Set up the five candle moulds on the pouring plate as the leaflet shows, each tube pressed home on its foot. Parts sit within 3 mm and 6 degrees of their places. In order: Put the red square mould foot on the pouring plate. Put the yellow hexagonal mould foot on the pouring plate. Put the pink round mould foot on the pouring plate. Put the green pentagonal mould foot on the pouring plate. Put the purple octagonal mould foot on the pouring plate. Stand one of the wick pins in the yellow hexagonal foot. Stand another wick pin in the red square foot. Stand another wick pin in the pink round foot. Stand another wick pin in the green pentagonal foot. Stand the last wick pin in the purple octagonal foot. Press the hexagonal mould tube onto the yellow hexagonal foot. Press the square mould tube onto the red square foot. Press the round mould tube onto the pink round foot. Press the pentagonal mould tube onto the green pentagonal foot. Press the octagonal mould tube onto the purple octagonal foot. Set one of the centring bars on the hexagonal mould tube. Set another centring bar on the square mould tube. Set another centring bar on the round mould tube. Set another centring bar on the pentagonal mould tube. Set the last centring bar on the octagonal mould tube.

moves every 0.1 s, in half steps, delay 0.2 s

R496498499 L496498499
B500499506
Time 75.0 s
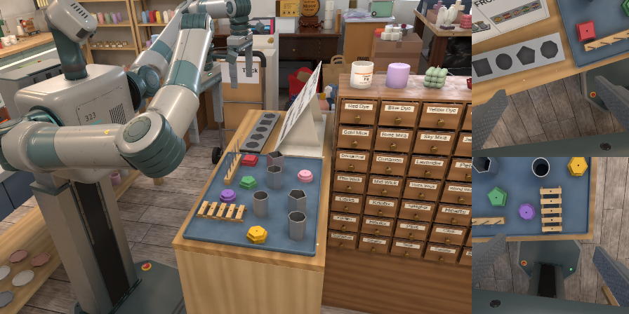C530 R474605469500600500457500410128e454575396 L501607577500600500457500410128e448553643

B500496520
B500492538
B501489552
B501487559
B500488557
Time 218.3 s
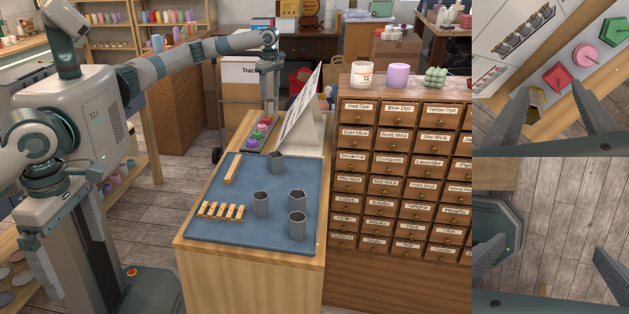C530 R419621367500600500481500402128e352589330 L532643623501600500421501439062e451591644

L489510346498514499500e553502464
L489508348498514501500
L490508350498514501500
L490510350498514501500
L488510350498514499500
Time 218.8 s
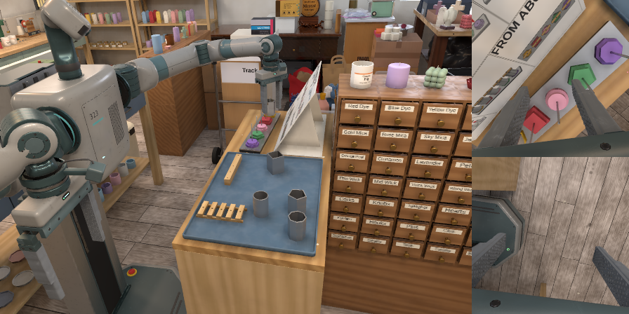C530 R419621367500600500481500402128e352589330 L531645593501600500416501446062e460591639

L488510352498514499500e571504434
L487510354500514500500e571502428
L489510354500514500500e572502422
L491512353500514500500e575504412
Re504500499 L493512355498512499500
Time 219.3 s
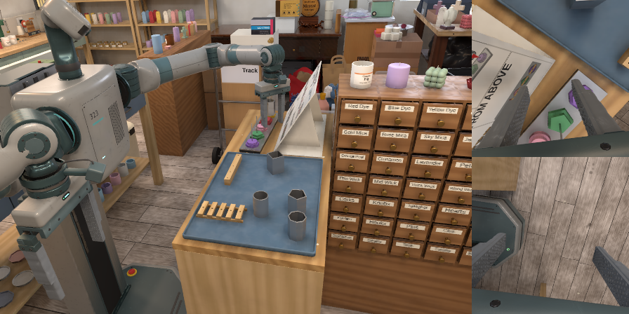C530 R419621367500600500481500402128e352589330 L529648563500600500411500454062e473593627

L494508366498510501500
L494506383498508501500
L494508405
L496508431498504499500
L497508456
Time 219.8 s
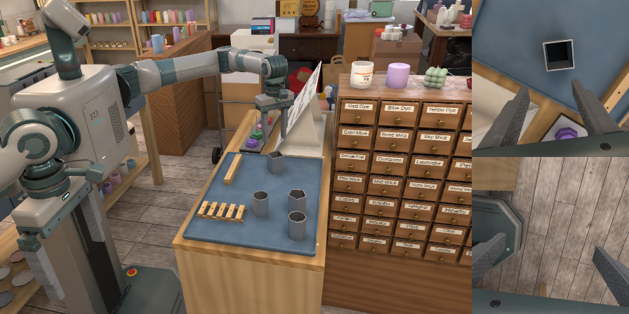C530 R419621367500600500481500402128e352589330 L528650535500600500408500462062e487593609

L498506477
hold
hold
hold
L499500502
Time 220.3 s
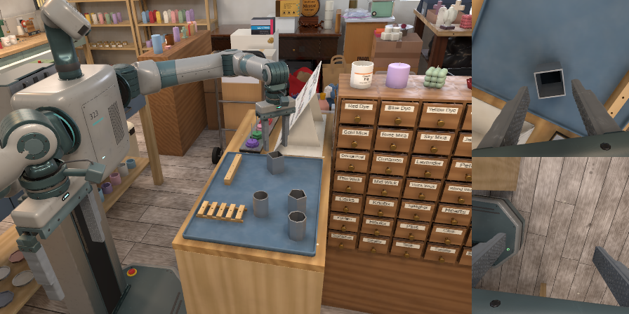C530 R419621367500600500481500402128e352589330 L527652525500600500407500463062e491594602

L499508502
L499516504
L499530504
L499542504502502499500
L499550504
L498550501
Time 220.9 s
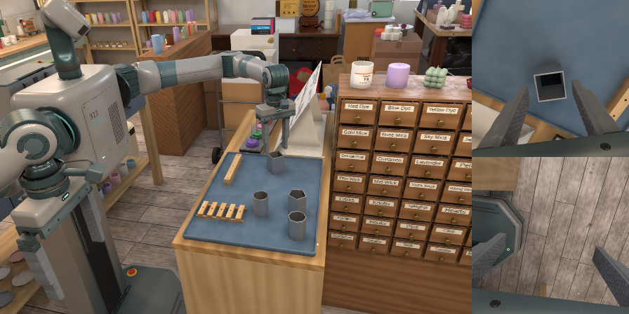C530 R419621367500600500481500402128e352589330 L527655525500600500407500463062e491595602

L498544501
L498536501
L498526501
L499516502498500499500
hold
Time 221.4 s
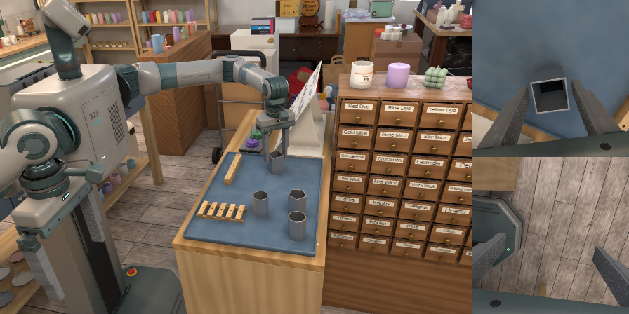C530 R419621367500600500481500402128e352589330 L527664525500600501407500464062e491600602

hold
hold
L498500501500500500460
L498500501500500500460
L498500501500500500460
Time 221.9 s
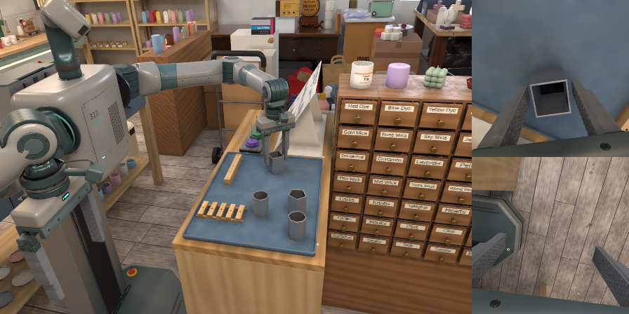C530 R419621367500600500481500402128e352589330 L527666526500600500407500464059e490601602

L498498501500500500490
L498498501500500500490
L498488501500500500490
L499474504
L498450516500502500500
L497432534500504500500
L499422566500508500500
L500424595500514500500
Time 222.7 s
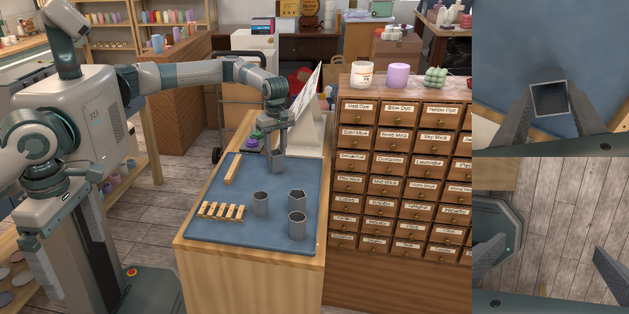C530 R419621367500600500481500402128e352589330 L527663526500600500407500464046e490600603

L497434619500518500500
L494444633500522500500
L495450637500526500500
L495454637500528500500
L498456634500530500500e436480570
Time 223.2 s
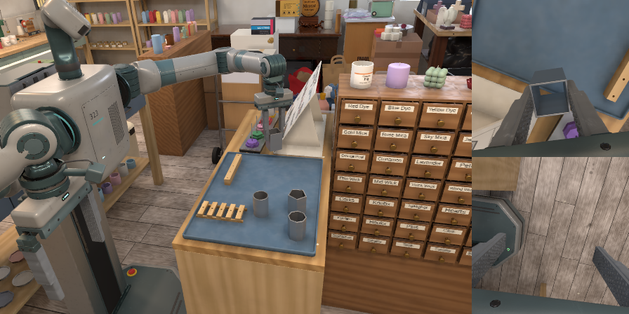C530 R419621367500600500481500402128e352589330 L527649544501600500404500473046e483594615

L498458632502530501500e437478564
L498458634502532501500
L497458638502532501500
L496456640500532500500
L496458640500532500500
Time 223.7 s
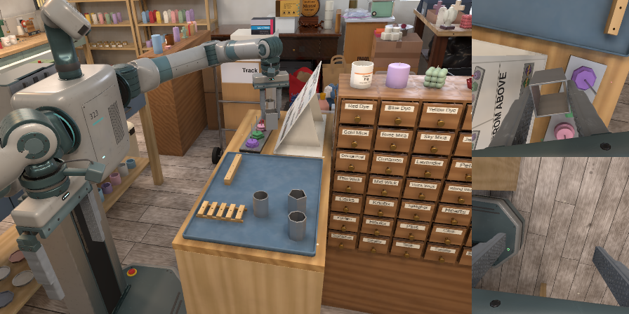C530 R419621367500600500481500402128e352589330 L527640570500600500400500493046e469590631

L496460640500530500500
L496460642502530499500
L496458642502528499500
L494460639502526499500
L495476635502524501500
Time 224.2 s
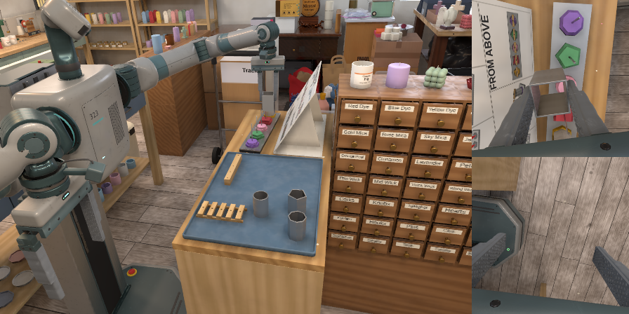C530 R419621367500600500481500402128e352589330 L527632598500600499401500515046e457589641

L495502627502520501500e461496521
L496546594502514501500
L498588555
L498610522
L500612508501502498500
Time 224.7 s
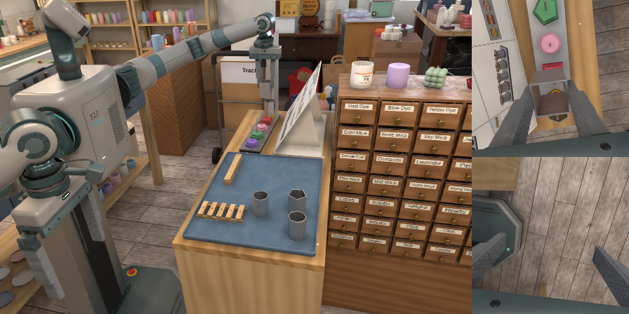C530 R419621367500600500481500402128e352590330 L527630624499600500405500531046e449588646

L499596504
L498578501
L498554499
L498532499
L498516499
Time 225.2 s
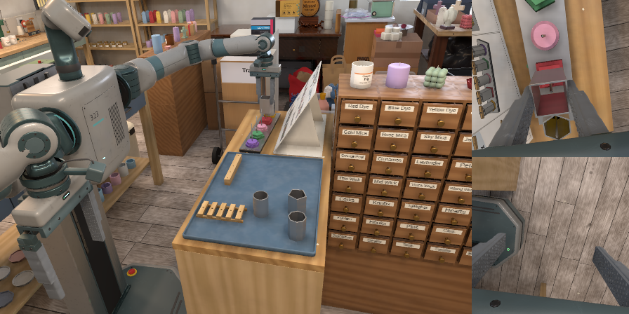C530 R419621367500600500481500402128e353590330 L527651627500600500405500532046e445593648

hold
hold
hold
hold
L498500501
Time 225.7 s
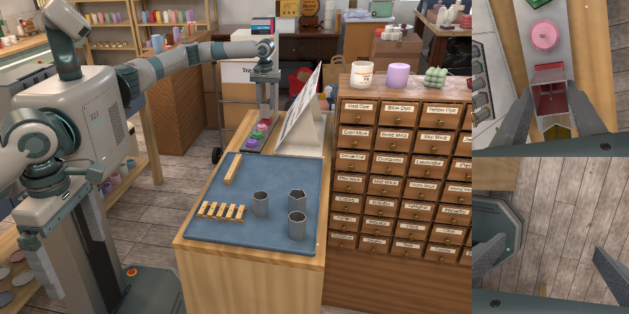C530 R419621367500600500481500402128e353590330 L527655627500600500405500532046e445594648

L498502499
L496506499
L496508499500502500500
L496510499
L498510499
L498510499
L498508499
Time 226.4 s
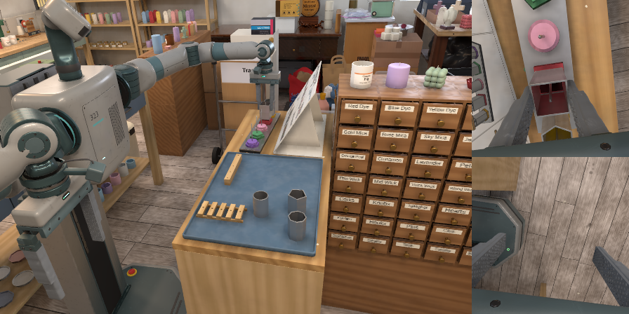C530 R419621367500600500481500402128e353590330 L527657627500600500406500533046e444594648

L498508499
L498510501
L498510501
L498510501
L498510499
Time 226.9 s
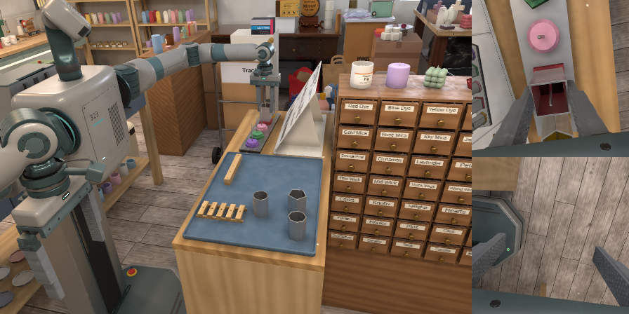C530 R419621367500600500481500402128e353590330 L527659627500600500406500533046e444595648

L498508499
L498510499
L498512499
hold
L498508501
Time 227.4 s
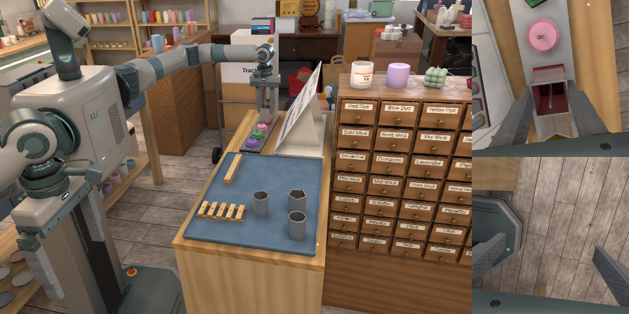C530 R419621367500600500481500402128e353590330 L527661627500600500406500533046e444595648

L498506501
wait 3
L498500501
L498496501
L498492501
hold
hold
L498492499
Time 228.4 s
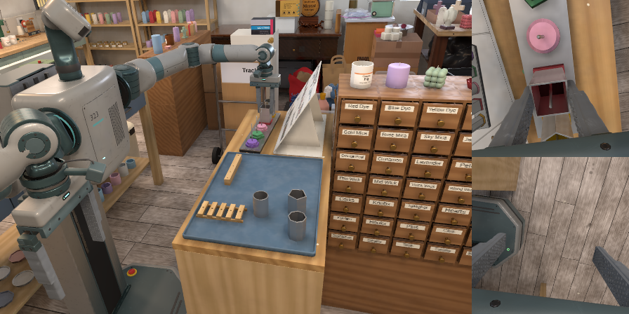C530 R419621367500600500481500402128e353590330 L527660627500600500406500533046e444595648

hold
hold
hold
hold
hold
L498500499
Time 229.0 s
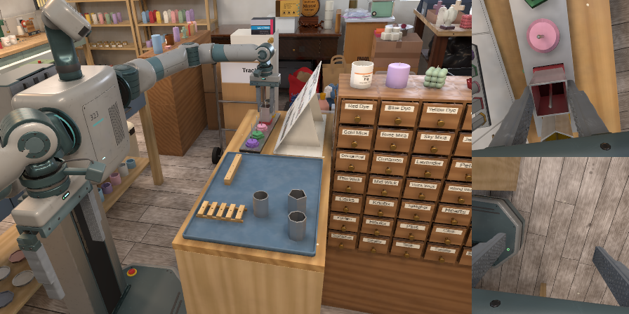C530 R419621367500600500481500402128e353590330 L527660627500600500406500533046e444595648

L498502499
L498504499
L498506501
hold
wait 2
L498500499500500500516
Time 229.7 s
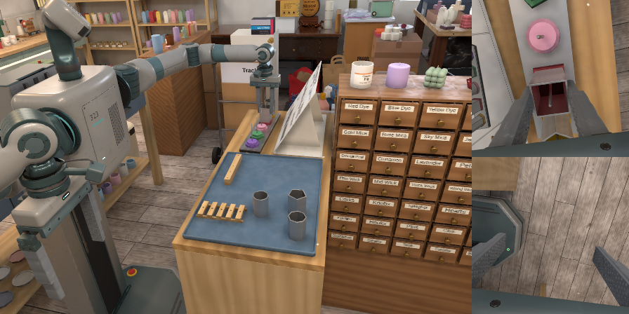C530 R419621367500600500481500402128e353590330 L527661627500600500406500533046e444595648

hold
L500498500
hold
L498494499
L498484499
L498470499
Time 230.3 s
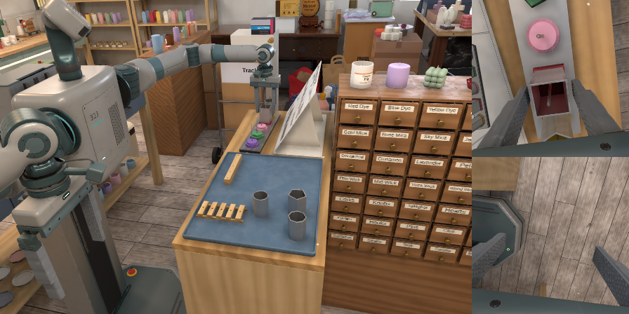C530 R419621367500600500481500402128e353590330 L527661627500600500406500533062e444595648

L499442498
L497420489500498500500
L494406459500494500500
L490410427500488500500
L486434395502480501500e531482483
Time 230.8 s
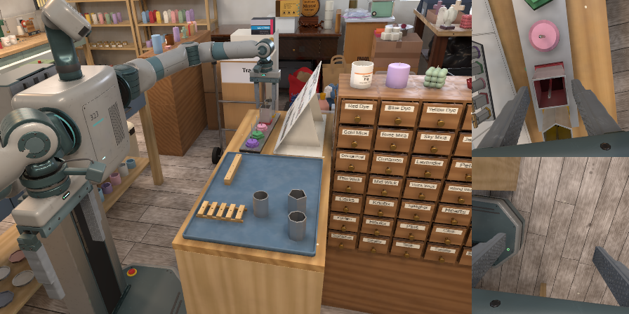C530 R419621367500600500481500402128e353590330 L527654627500600500406500533062e445594648

L484462374502474501500
L483484363499470502500
L484496359499468502500
L484502359498466501500
L486506358498464499500e562502461
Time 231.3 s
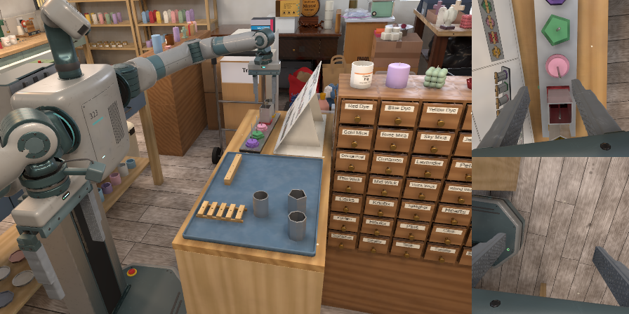C530 R419621367500600500481500402128e352589330 L525642607501600501402500520062e450591645

L484508357498460499500e566500455
L483508355500458500500e570500446
Re502502501 L483506353499458502500e574500439
L483506353498458501500e578500432
L483506353498456501500
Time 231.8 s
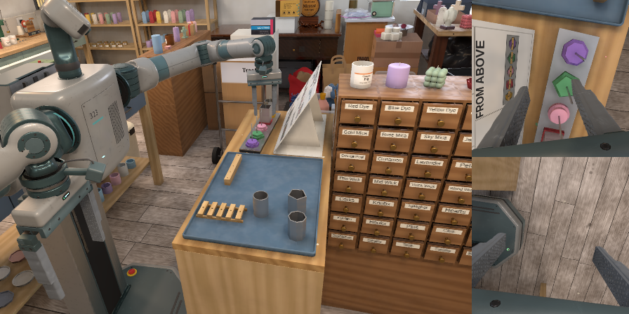C530 R419621367500600500481500402128e352589330 L522643579500600501400500494062e462592637

L483506355498456499500
L485508355498454499500
L485508355498454499500
L483508355500454500500e577500398
L479506354500456500500e572498393
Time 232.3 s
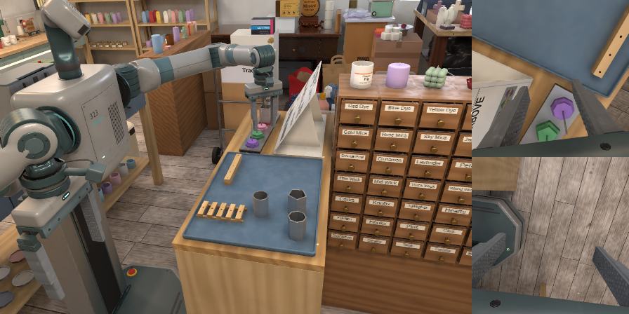C530 R419621367500600500481500402128e352589330 L519644549500600500406500465062e478592622

L480508358500456500500e567498389
L479510360498458499500e561502388
L481512360498458499500e556504382
L482512359498460499500e551506377
L484512357498460499500e547504372
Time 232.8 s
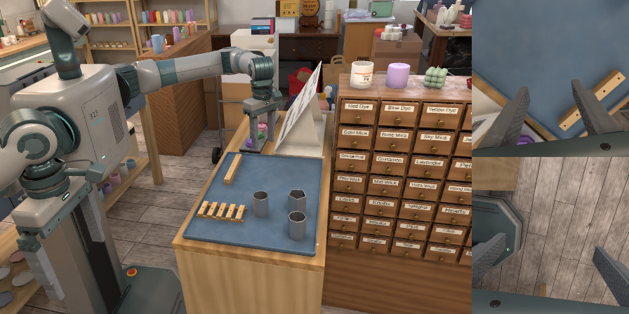C530 R419621367500600500481500402128e352589330 L516646520500600501422501438062e492592601

L484510357498462499500
L485508355498464499500
L484506357498468499500
L485506368498472499500
L486506380498476499500
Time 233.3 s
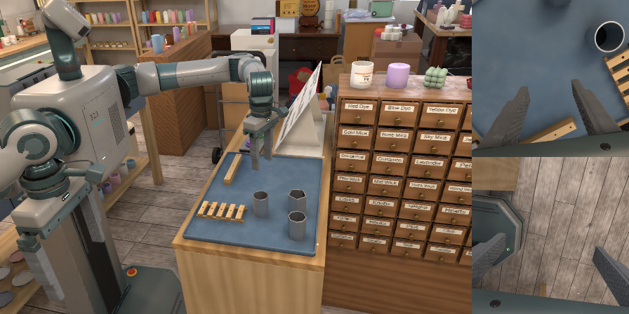C530 R419621367500600500481500402128e352589330 L513649492500600501441500419062e501592575

L486506403498480499500
L487508424498486499500
L492510452
L495508474498496499500
L496506491
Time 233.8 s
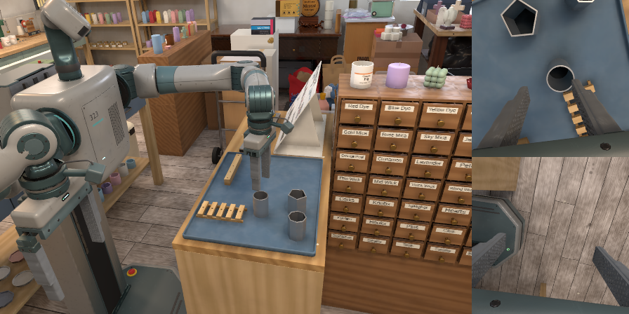C530 R419621367500600500481500402128e352589330 L510651468499600500456500410062e503593552

hold
hold
hold
hold
hold
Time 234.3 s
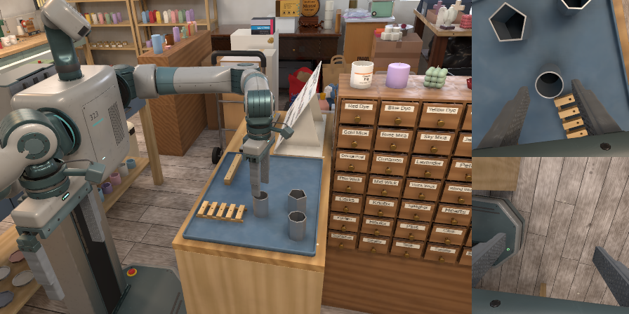C530 R419621367500600500481500402128e352589330 L510652465500600500457500410062e503594549

hold
L499498504
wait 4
L499506504
L498516506501500498500
L498532506
L497542505
L497546503
L499546502
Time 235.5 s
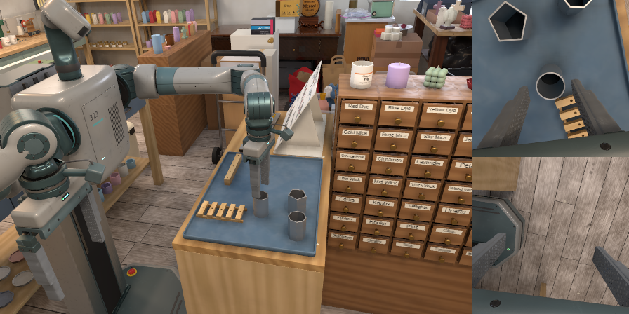C530 R419621367500600500481500402128e352589330 L510654465500600500457500410062e503596550

L499540502
L499532502
L497522503
L497514503
hold
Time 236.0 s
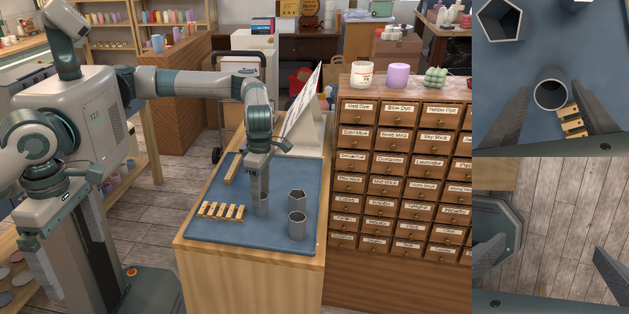C530 R419621367500600500481500402128e352589330 L510663465500600500457500410062e503601550

hold
hold
L499498502500500500460
L499498502500500500460
L498498501500500500460
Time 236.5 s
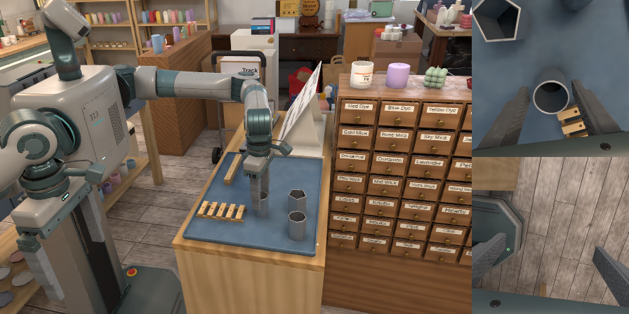C530 R419621367500600500481500402128e352589330 L510665466500600500457500410062e503602550

L498500501500500500490
L498500501500500500490
L498492501500500500490
L499480502
L505468520
L514460549
L519460584
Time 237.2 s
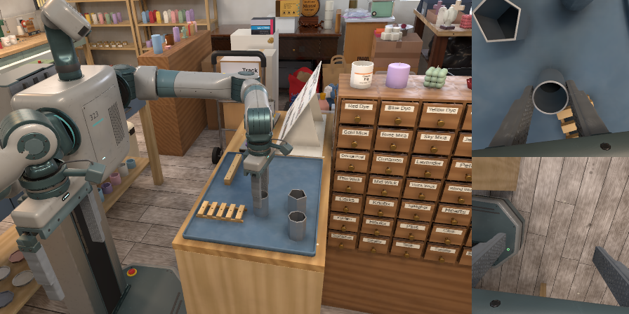C530 R419621367500600500481500402128e352589330 L510664465500600500457500410046e503602550

L522460611
L524462628
L524464637e483478620
Re502496501 L525466641e475478624
L524466643e471478625
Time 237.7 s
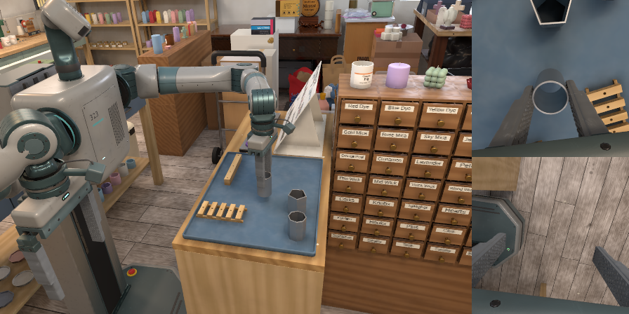C530 R419621367500600500481500402128e352589330 L514656483500600500457500410046e502598565

Re506504500 L522470644e463484623
L518470643
L516468643
L513472644
L514470642
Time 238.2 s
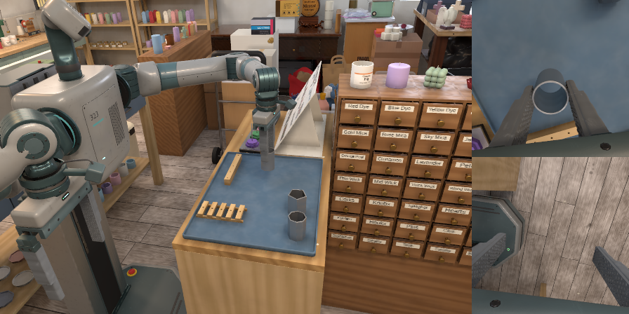C530 R419621367500600500481500402128e352589330 L519650511500600500457500410046e496594590

L514466640
L513468640
L510468641e434484592
L506468642e431484589
L504466642e430484583
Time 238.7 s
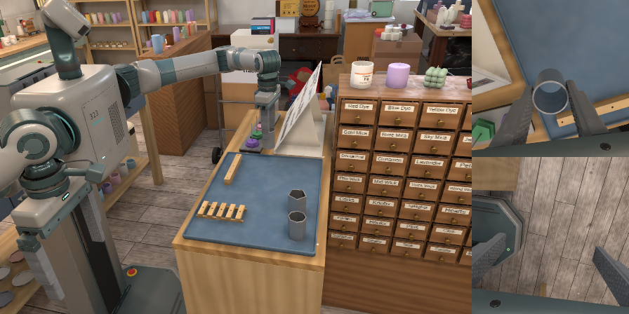C530 R419621367500600500481500402128e352589330 L523644539500600500457500410046e485592612

L500466641
L498468638
L494470639
L494468641
L494466641
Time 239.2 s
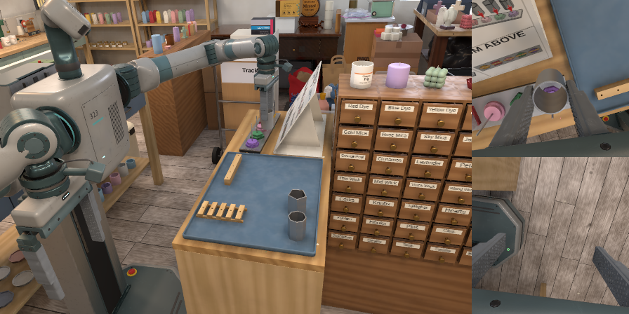C530 R419621367500600500481500402128e352589330 L523638567500600500457500410046e471590629

L491464642
L489468642
L485472641
L485504620
L487550588
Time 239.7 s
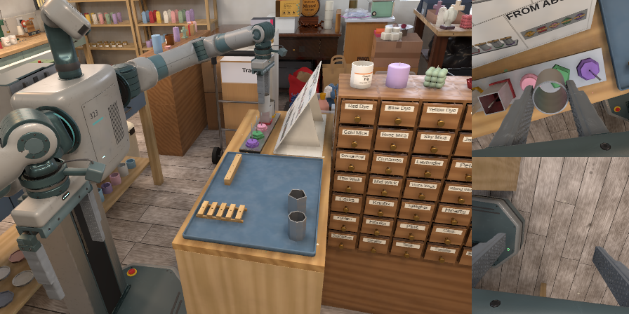C530 R419621367500600500481500402128e352589330 L523632595500600500457500410046e457589641

L490588553
L495604526
L497598510
L495584503
L494560500e492508506
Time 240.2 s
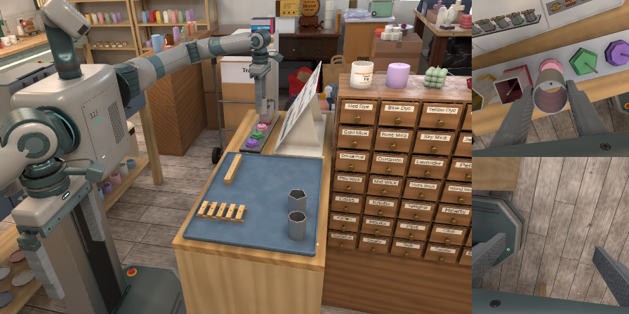C530 R419621367500600500481500402128e352589330 L521644610500600500457500410046e447592647

L494538498e495502503
L498518499
L499508498
L498502499
hold
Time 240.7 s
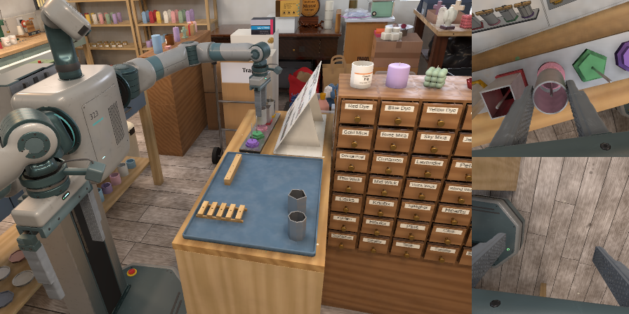C530 R419621367500600500481500402128e352589330 L521655610500600500457500410046e445594648

hold
hold
hold
hold
L499498498
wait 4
L498498499
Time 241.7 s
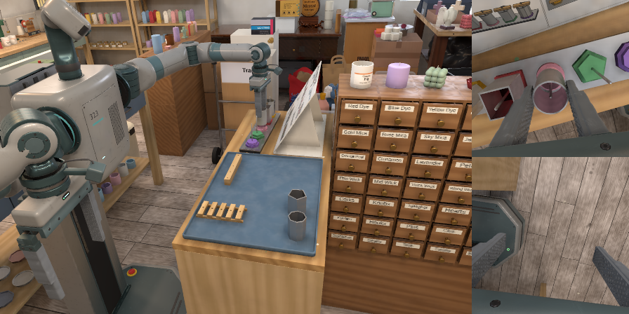C530 R419621367500600500481500402128e352589330 L521655610500600500457500410046e445594648

L498502499
L499506498
L499508498
L498508499
L498508499
L498510499
L498510499
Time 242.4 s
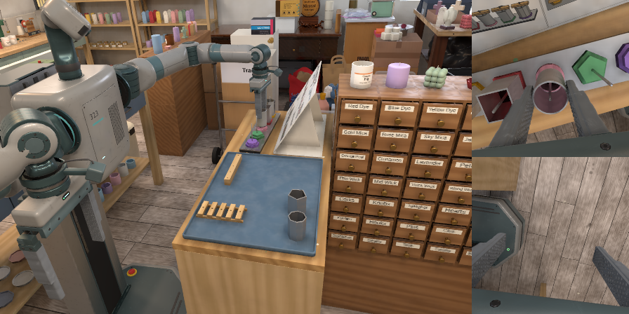C530 R419621367500600500481500402128e352589330 L521657609500600500457500410046e445594648

L498510499
L498510501
L498512499
L498510499
L498510499
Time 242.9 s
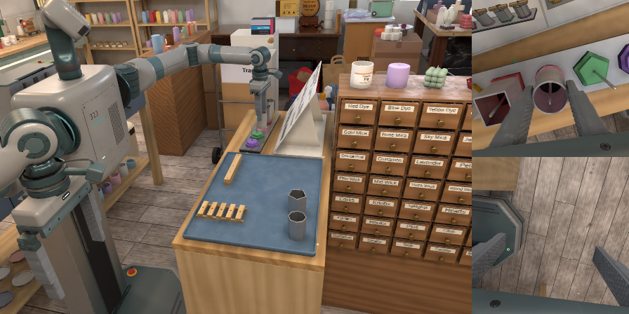C530 R419621367500600500481500402128e352589330 L521659609500600500457500410046e445595648

L498508499
L498510499
L498510499
hold
L498506501
hold
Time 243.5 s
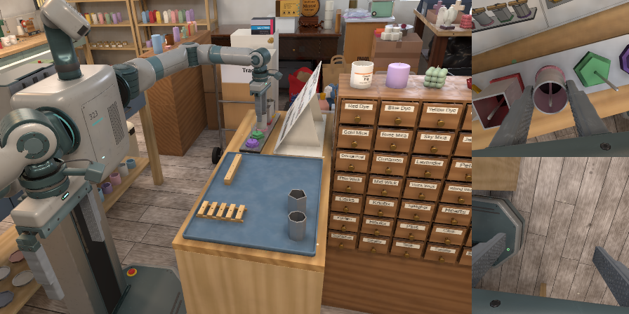C530 R419621367500600500481500402128e352589330 L521660609500600500457500410046e445595648

hold
hold
L498502501
L498496501
L498492501
L498490501
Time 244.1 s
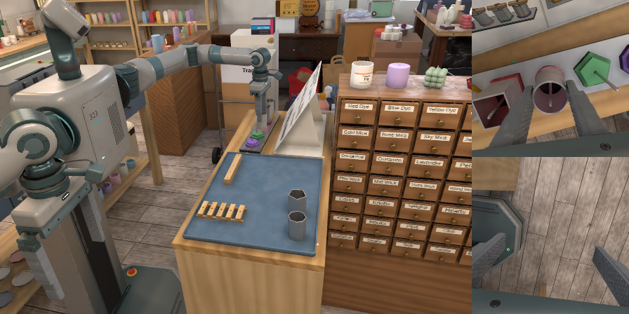C530 R419621367500600500481500402128e352589330 L521660609500600500457500410046e445595648

hold
L498492499
hold
hold
hold
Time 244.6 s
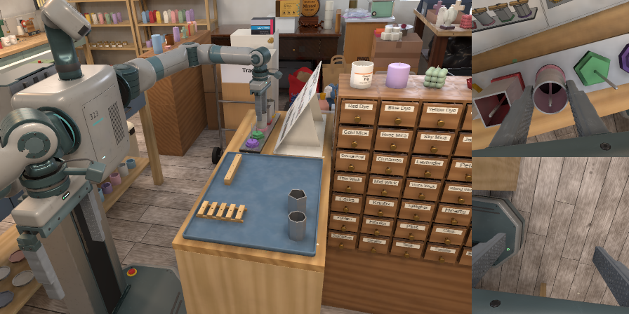C530 R419621367500600500481500402128e352589330 L521659610500600500457500410046e445595648

L498498499
L498500499
L498504499
hold
L498504499
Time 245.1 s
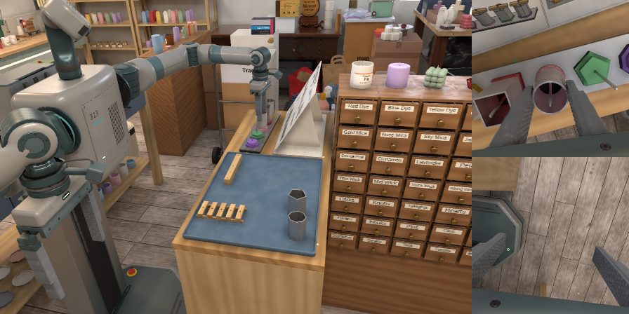C530 R419621367500600500481500402128e352589330 L521659610500600500457500410046e445595648

hold
hold
L498500499500500500516
hold
hold
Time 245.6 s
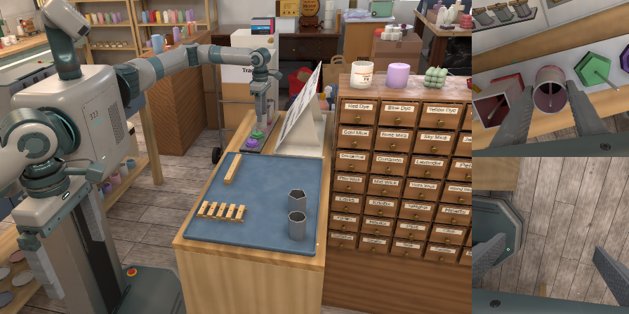C530 R419621367500600500481500402128e352589330 L521660609500600500457500410047e445595648

L498492501
L498480501
L498456501
L496432499
L499416481
